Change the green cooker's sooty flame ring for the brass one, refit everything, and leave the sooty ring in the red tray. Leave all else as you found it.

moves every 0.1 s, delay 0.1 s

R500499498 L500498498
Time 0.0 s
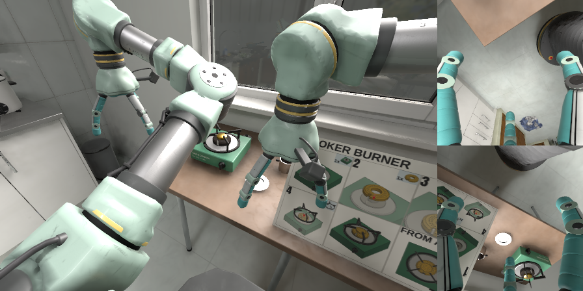C534 R528567312500600500414500551142t500418647i571541647m429541647e583505268 L437558361500600500586500449142t500582647i571459647m429459647e494528334 E530534

E491500
E469501
E437502
L501499499 E402503
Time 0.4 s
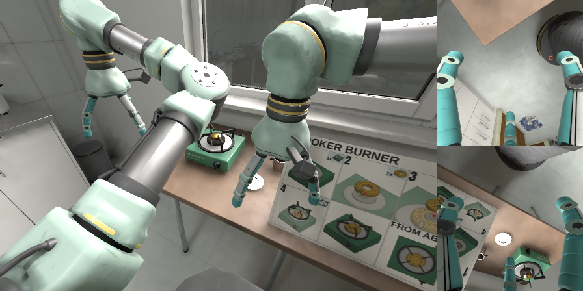C535 R519567314500600500409500542142t500418647i571541647m429541647e578505276 L424558355500600500591500458142t500582647i571459647m429459647e483528333 E525534

E374503
E356503
E350504
E358504
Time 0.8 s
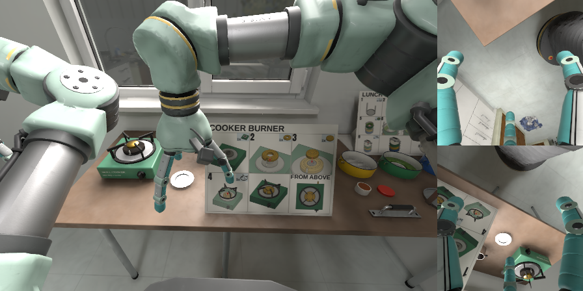C535 R477567314500600500400500496142t500418647i571541647m429541647e547505308 L374558307500600500600500504142t500582647i571459647m429459647e437528315 E497535

E378503
E409502
E446501
hold
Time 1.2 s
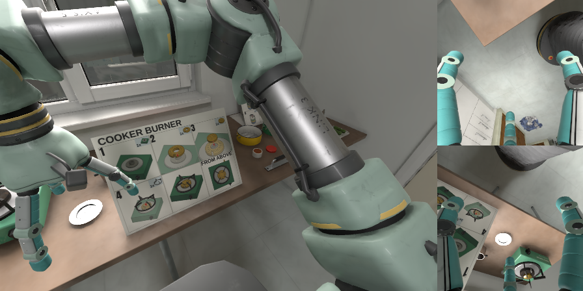C536 R438567293500600500414500449142t500418647i571541647m429541647e503505321 L351558238500600500586500551142t500582647i571459647m429459647e402528275 E469535

hold
hold
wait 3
R502498500
R501495500e499498501 L502494499e500498500
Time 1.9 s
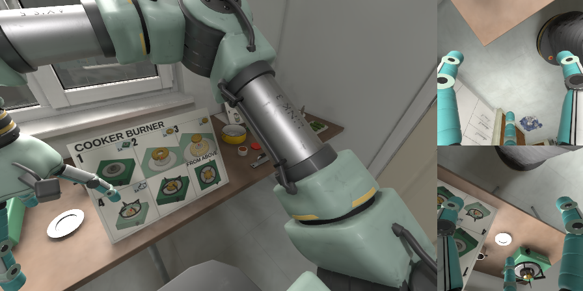C536 R434567290500600500417500444142t500418647i571541647m429541647e497505321 L351558229500600500583500556142t500582647i571459647m429459647e400528270 E466535

R501489500e499492501 L502489499e500492500
R501482500e499485501 L502481500e500485501
R502475499e499478500 L502475500e500479500
R502470499e500474499 L502469500e500473499
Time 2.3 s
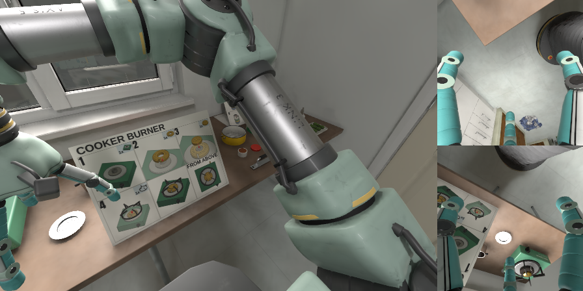C536 R434566290500600500417500444142t500418647i571541647m429541647e498505321 L351557229500600500583500556142t500582647i571459647m429459647e400527269 E466535

R502469500e500473499 L501468499e500472499
R502469500e500474500 L501468499e500473499
R502473500e499476501 L501472499e499476500
R501474500e499476501 L502473500e499477501
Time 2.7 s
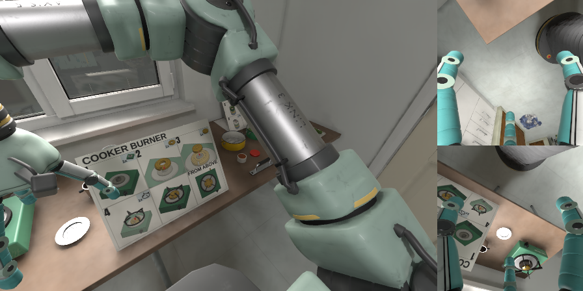C536 R435565290500600500417500444142t500418647i571541647m429541647e498504321 L351556229500600500583500556142t500582647i571459647m429459647e400526269 E466535

R501474500e499476501 L502474500e500477501
R502473499e499475500 L502473500e500476501
R502472499e499475500 L502472500e500476501
R502472499e499475501 L502472500e499476501
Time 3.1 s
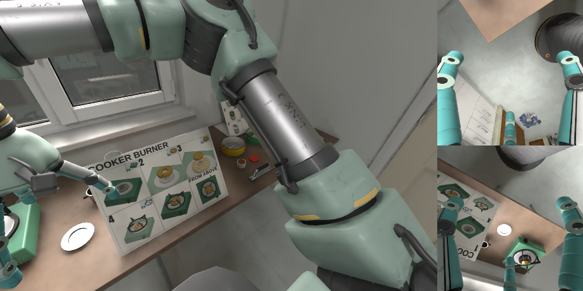C536 R435565290500600500417500444142t500418647i571541647m429541647e498505321 L351556229500600500583500556142t500582647i571459647m429459647e400527269 E466535

R502472500e499475501 L502471500e499475501
R502473500e499475501 L502473499e499476501
R502474500e499476501 L501473499e499476501
R502474499e498476501 L502474499e499477501
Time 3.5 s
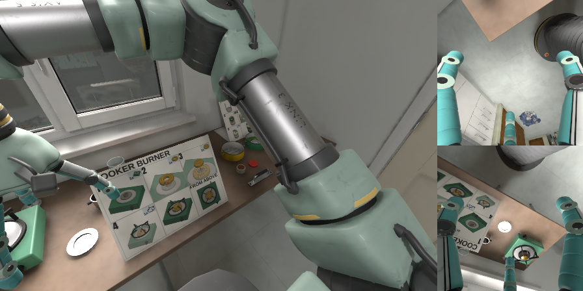C536 R435565290500600500417500444142t500418647i571541647m429541647e498504321 L351556229500600500583500556142t500582647i571459647m429459647e400526269 E466535

R501473499e498475501 L502473500e499476501
R501475499e498476502 L502475500e499478502
R502480500e498480503 L502479500e498483502
R502488500e498488503 L502487500e498490502
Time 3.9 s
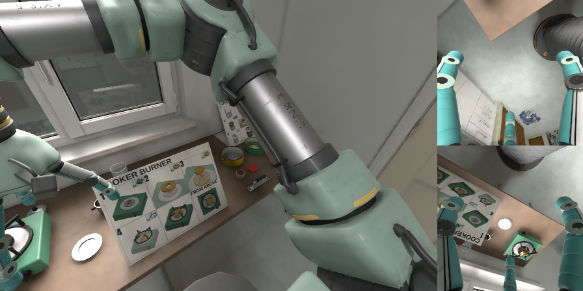C536 R434566290500600500417500444142t500418647i571541647m429541647e498505321 L351557229500600500583500556142t500582647i571459647m429459647e400528269 E466535

hold
hold
hold
hold
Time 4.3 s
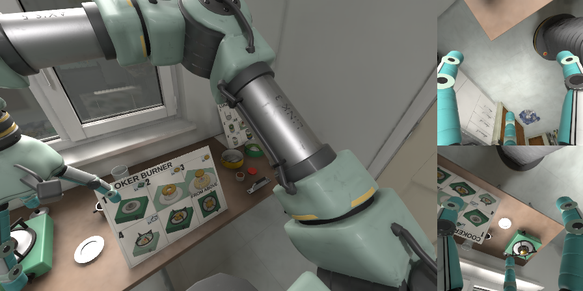C536 R435567290500600500417500444142t500418647i571541647m429541647e498505321 L351558229500600500583500556142t500582647i571459647m429459647e400528270 E466535

L502497499
hold
B503502503
B509507510
B519515519
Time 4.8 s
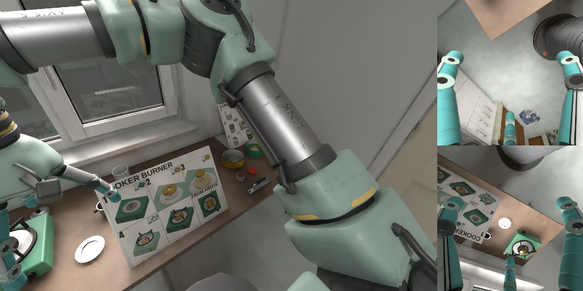C536 R434567290500600500417500444142t500418647i571541647m429541647e497505321 L351557229500600500583500556142t500582647i571459647m429459647e400528270 E466535

B528523528
B536530536
B542535543
B546539547
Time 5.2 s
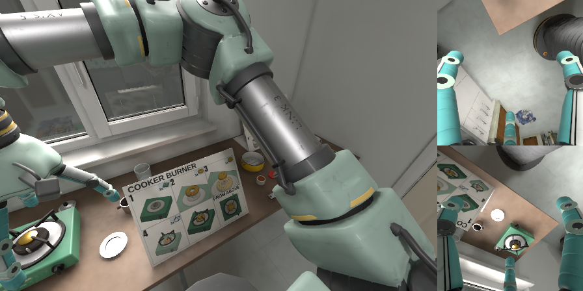C536 R433567291500600500417500444142t500418647i571541647m429541647e499505320 L350558230500600500583500556142t500582647i571459647m429459647e401528270 E466535

B547540549
B547540549
B545538547
B541534542
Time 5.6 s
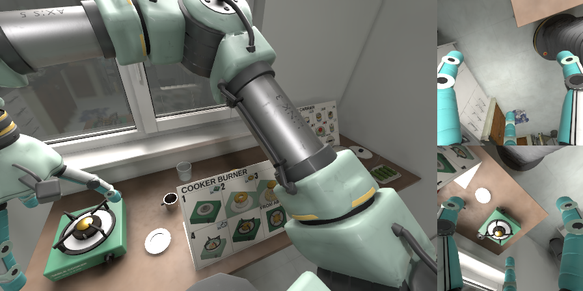C536 R435567290500600500417500444142t500418647i571541647m429541647e503505320 L351558229500600500583500556142t500582647i571459647m429459647e404528270 E466535

B534528535
B527522527
B518514518
B508507509
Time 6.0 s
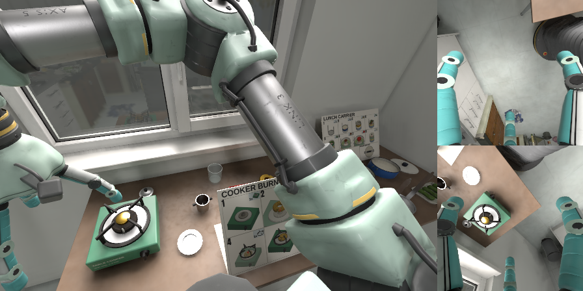C536 R436567290501600500417500444142t500418647i571541647m429541647e501505321 L352558229501600500583499556142t500582647i571459647m429459647e403527269 E466535

hold
hold
hold
hold
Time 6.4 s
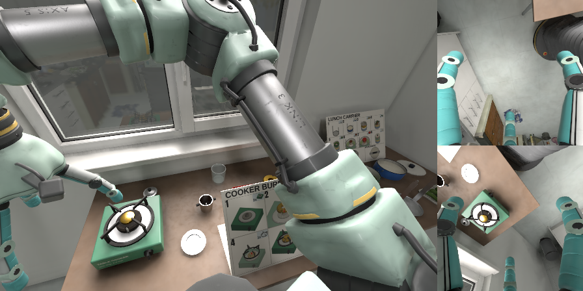C536 R435566290500600500417500444142t500418647i571541647m429541647e498505322 L352557229500600500583500556142t500582647i571459647m429459647e400527270 E466535

hold
hold
hold
hold
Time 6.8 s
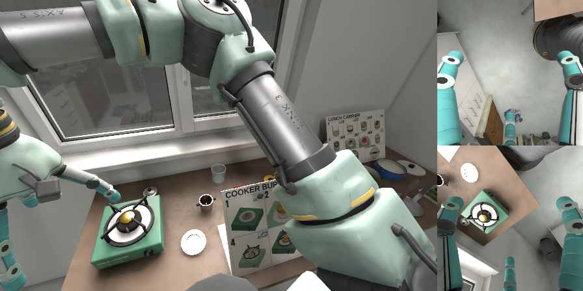C536 R435567290501600500417500444142t500418647i571541647m429541647e498505321 L351558229501600500583500556142t500582647i571459647m429459647e401528269 E466535

hold
hold
hold
hold
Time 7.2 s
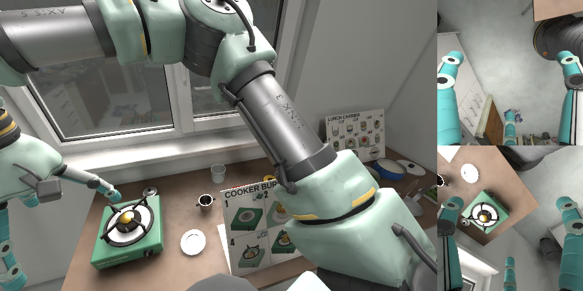C536 R434567290500600500417500444142t500418647i571541647m429541647e497505321 L351558229500600500583500556142t500582647i571459647m429459647e400528270 E466535

R510503509500503500500 L499497502492500502500t500492500i493504500m507504500e505508507
R520506519500506500500 L499494503483500504500t500488500i489506500m511506500
R531510532500510500500 L500491506473500506500t500489500i490506500m510506500
R537512540500511500500 L501490509466500508500t500491500i491505500m509505500
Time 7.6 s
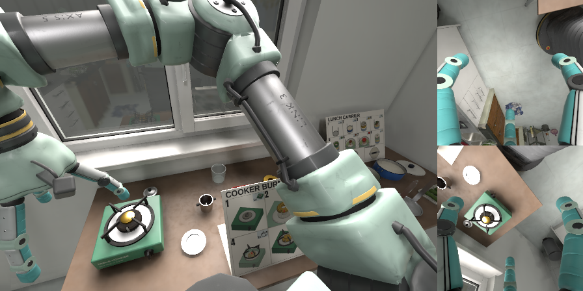C536 R440569296500600500414500449142t500418647i571541647m429541647e503506326 L350557230497599484583511555126t500571647i561465647m439465647e403533274 E466535

R539514543500513500500 L501492510460500508500t500494500i490506500m510506500
R539515542500513500500 L502495509455501509500t500495500i490506500m510506500
R539514541500513500500 L503497507451502508500t500495500i491506500m509506500
R540512540500513500500 L505498505448503507500t500493500i490506500m510506500e512591503
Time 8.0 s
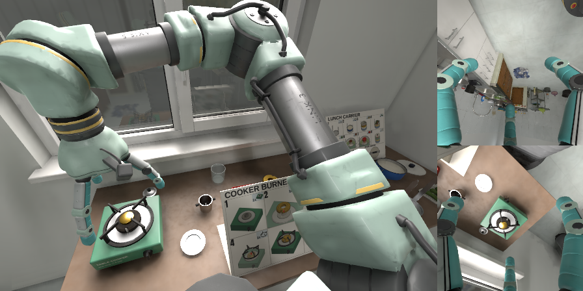C536 R450573308500600499408500461142t500418647i571541647m429541647e513508332 L350554231488582444580541543107t500565647i552470647m448470647e404550278 E466535

R540511540500513500500 L508498504447503506500t500492500i490506500m510506500e508594491
R540511539500514500500 L510497503446503505500t500492500i490505500m510505500
R540512540501514500500 L512494503446503504500t500492500i490506500m510506500
R540512540501513499500 L512492504446502502500t500492500i490506500m510506500
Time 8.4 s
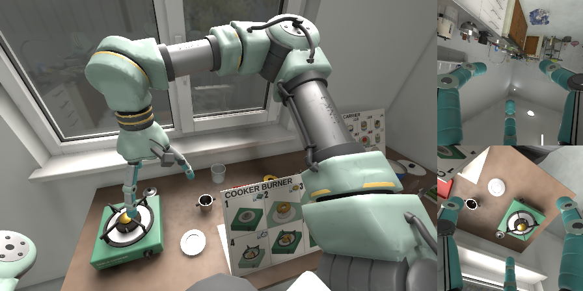C536 R464578322499600499403499476142t500418647i571541647m429541647e530513339 L352552231481533408577563506084t500556647i541477647m459476647e407582276 E466535

R539513540501513499500 L512489508446502501500t500491500i489506500m511506500
R539513540500513499500 L514487511446501501500t500491500i489506500m511506500
R540513539500513500500 L516486517446501501500t500488500i489506500m511506500e501566439
R541513538500513500500 L519486522447500501500t500488500i495503500m505503500e501558434
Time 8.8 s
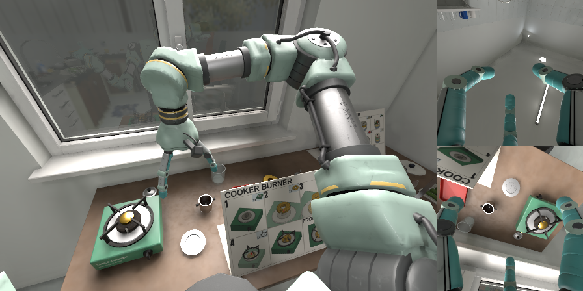C536 R479583338500600499400500493142t500418647i571541647m429541647e549519343 L357546235478464409576552461055t500543647i527484647m473484647e408616255 E466535

R541513537501513500500 L521488529447500502500t500487500i496503500m504503500e499549431
R538513537501513499500 L523490534448499502500t500487500
R531511532501511499500 L525494540448499503500t500493498i489506496m511506496
R522508525500509500500 L528497545449499504500t500497500i499500500m501500500
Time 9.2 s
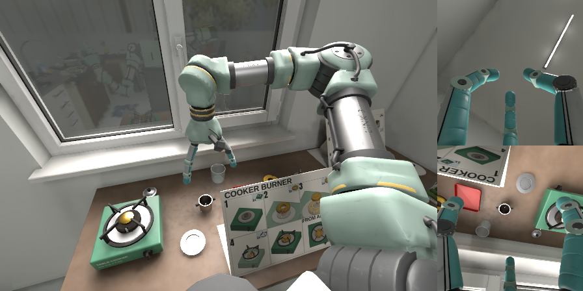C536 R492588351500600500400500508142t500418647i571541647m429541647e562524343 L364541248480417448575521437037t500528647i522488647m478488647e406631231 E466535

R512504514500505500500 L530502550450499506500t500498500
R505501506 L532507552451499507500
L534514553452499509500e486500439
L536520552453499510500
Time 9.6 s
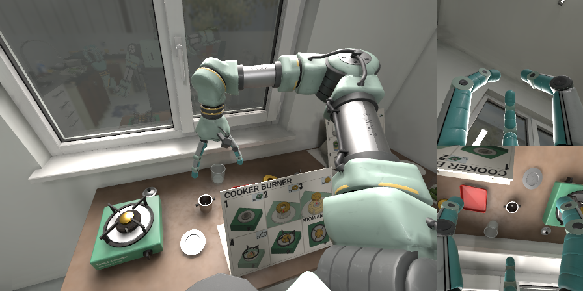C536 R495590355500600499401500513142t500418647i571541647m429541647e564526343 L375542268487401502575489435037t500526647i523487647m477487647e402635208 E466535

L537527550455500512500
L539533549456501513500
L540538548457501514500
L541541547458502515500
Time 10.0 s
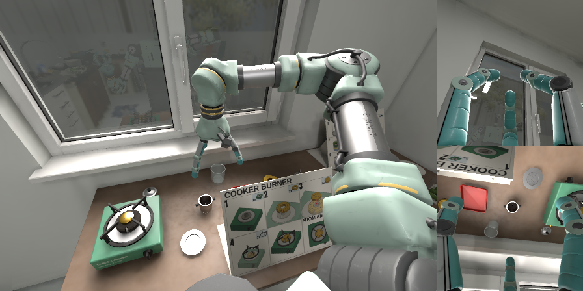C536 R495590355500600500401500513142t500418647i571541647m429541647e564526343 L387552285499411546578470445037t500526647i523487647m477487647e398632195 E466535

L540544546460503517500
L537546544461504518500
L531547542462504519500
L526548541462504519500
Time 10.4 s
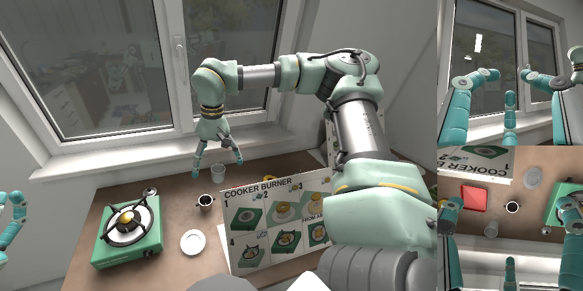C536 R495590355500600500401500513142t500418647i571541647m429541647e564526344 L401569302515444581583463459037t500526647i523487647m477487647e390625187 E466535

L520548542463504519500
L515549544464504520500
L509547547465504520500
L505546549465505520500e461437556
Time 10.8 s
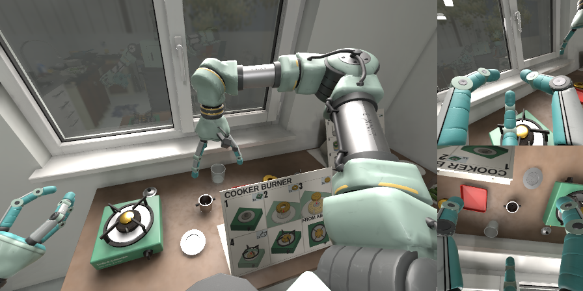C536 R495590355500600500401500513142t500418647i571541647m429541647e564526344 L409588317527487595590467470037t500526647i523487647m477487647e379613193 E466535

L505543552465506520500e467432568
L506541555465507520500e479434580
L508540555464508521500
L509540553463510522500
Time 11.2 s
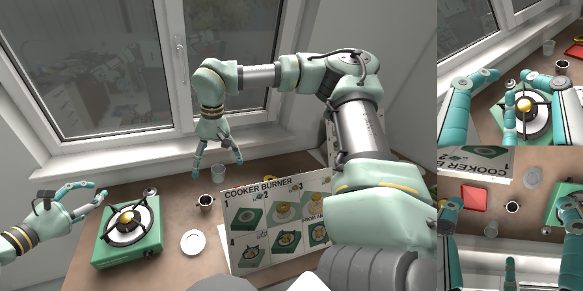C536 R495590355500600500401500513142t500418647i571541647m429541647e565526343 L411606335531533589594477475037t500526647i523487647m477487647e368593213 E466535

L513539546462512523500
L517538539461514523500
L521535529462514523500
L522531520464514522500
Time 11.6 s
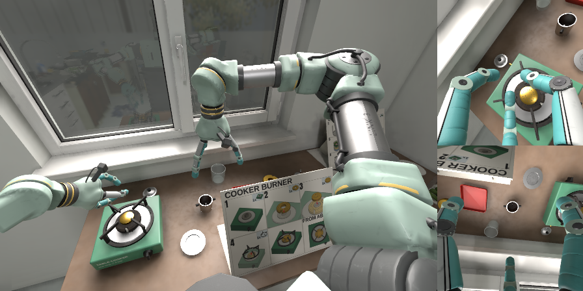C536 R495590355500600500401500513142t500418647i571541647m429541647e565525343 L416624351526579556594492467037t500526647i523487647m477487647e377571252 E466535

L519525511468513520500
L515519505472511518500
L511512500478509515500
L507507497483507511500
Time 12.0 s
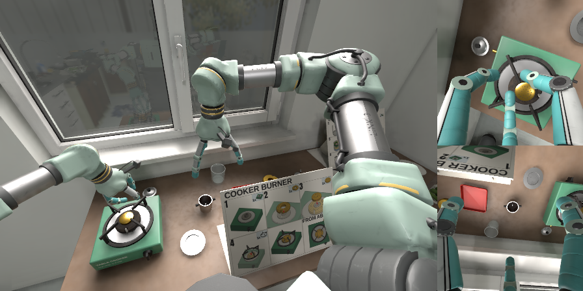C536 R495590355500600499401500513142t500418647i571541647m429541647e564525343 L420632354514596525590498457037t500526647i523487647m477487647e392566269 E466535

L503503496489504507500
hold
hold
hold
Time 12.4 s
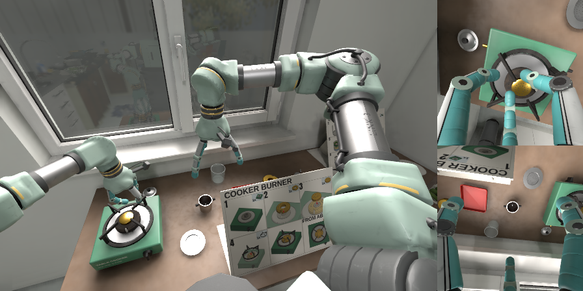C536 R495590355500600500401500513142t500418647i571541647m429541647e564525343 L421633353507599512588500452037t500526647i523487647m477487647e402564277 E466535

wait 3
R500498498 L501498497
R500497497 L501497496
hold
hold
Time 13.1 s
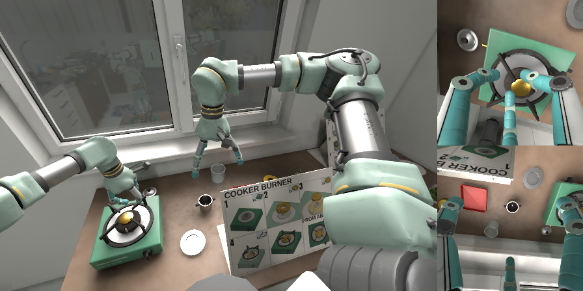C536 R495589355500600499401500513142t500418647i571541647m429541647e564525343 L421633353507599512588500452037t500526647i523487647m477487647e402564277 E466535

hold
hold
B499497503
B498490512
B496482520
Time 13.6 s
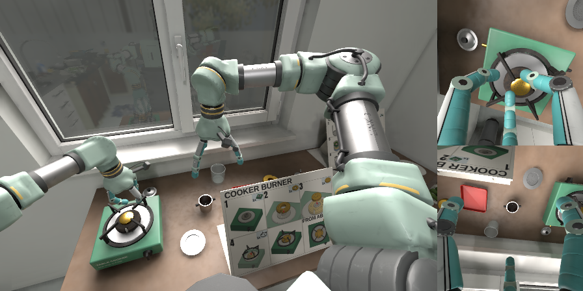C536 R495589354500600500401500513142t500418647i571541647m429541647e565525343 L422633353507599512588500452037t500526647i523487647m477487647e402564277 E466535

B496482520
hold
hold
hold
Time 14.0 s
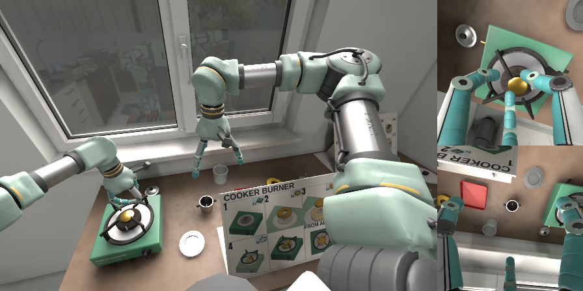C536 R495589354499600499401500513142t500418647i571541647m429541647e563525342 L421633352506599512588500452037t500526647i523487647m477487647e400564276 E466535

hold
hold
L503498499
hold
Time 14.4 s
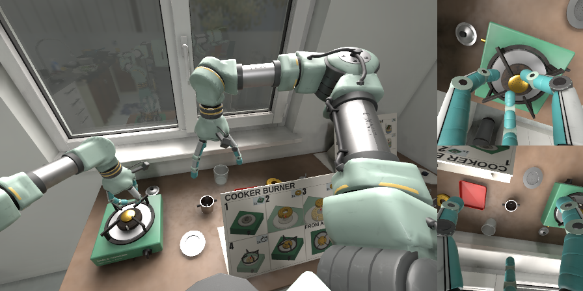C536 R495589354500600500401500513142t500418647i571541647m429541647e566525343 L422633353507599512588499452037t500526647i523487647m477487647e403564277 E466535

hold
hold
hold
R498498498 L495504503500503500500
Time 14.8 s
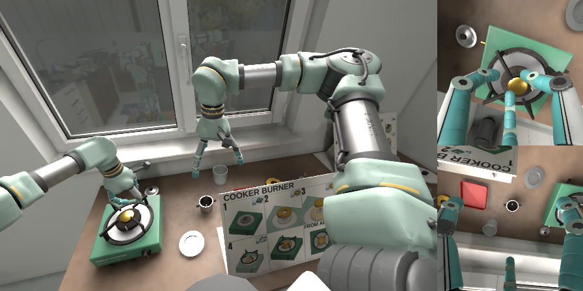C536 R495589354500600499401500513142t500418647i571541647m429541647e564525342 L421633352506599512588500452037t500526647i523487647m477487647e401564276 E466535

L494510508501505500500
L496519507500505500500
L498525502
L500526498
